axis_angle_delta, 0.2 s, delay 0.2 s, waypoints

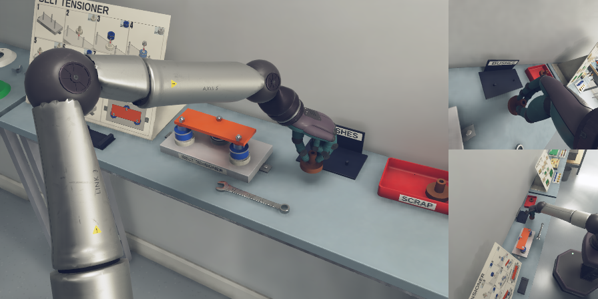R 616 -74 956, 0 0 -100, 64 -76 0, 10, tips 15 34 124, 24 58 125, 6 59 125, -10 43 56, -22 42 51. Base. Camera -139 -352 1641, 64 42 -64, 51 -86 -6

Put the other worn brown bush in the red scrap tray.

position: 3.1 -7.7 0.1; rotation: -0.02 0.02 -1.00 6.0; gripper: 0.0; thumb: 0.1 0.8 -0.2; index: -0.1 -0.3 -0.1; middle: 0.1 -0.4 -0.1; ring: 0.0 0.0 0.0; little: 0.0 0.0 0.0
base: 0.0 0.1 0.0
